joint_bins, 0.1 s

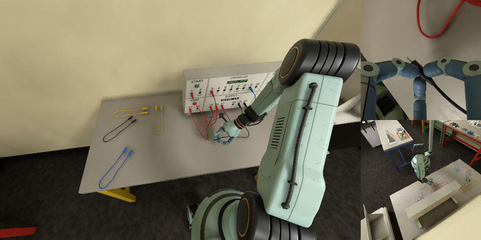R joints 28 46 114 46 47 17, 375 -62 57, -3 58 -81, 6 -81 -58, 10, tips 0 -12 131, 12 6 132, -12 5 132. Torso joints 320. Base. Head -9 54. Camera 41 199 762, 58 -9 -81, -15 -99 0

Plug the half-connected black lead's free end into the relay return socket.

138 121 128 127 134 135 0 128 128 128 128 128 128 128 128 128 128 128 128 128 128 128
